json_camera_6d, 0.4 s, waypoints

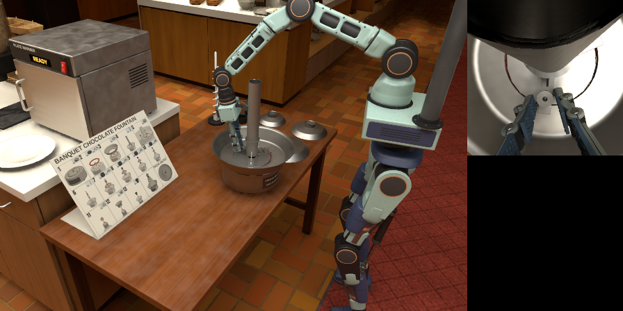R 18 -45 1506, 21 85 48, -24 53 -82, 31. Base. Camera 923, 1 -84 -54
{"arm": {"position": [0.018, -0.045, 1.506], "rotation": [0.948, -0.056, -0.313, -0.238, 0.526, -0.817], "gripper": 0.031}, "base": [0.000, 0.000, 0.000]}

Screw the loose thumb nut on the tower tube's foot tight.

{"arm": {"position": [0.018, -0.045, 1.506], "rotation": [0.948, -0.056, -0.312, -0.238, 0.527, -0.816], "gripper": 0.016}, "base": [0.000, 0.000, 0.000]}
